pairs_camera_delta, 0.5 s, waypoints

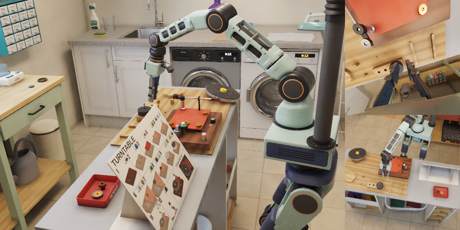R -94 -88 1758, -13 87 48, -37 41 -83, 24. Base. Camera 803, -6 -91 -42

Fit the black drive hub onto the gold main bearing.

position x=-47 y=-12 z=+72 rotation rx=+1.9 ry=+7.4 rz=+7.5 | base forward=+0 left=+0 turn_left=+0.0
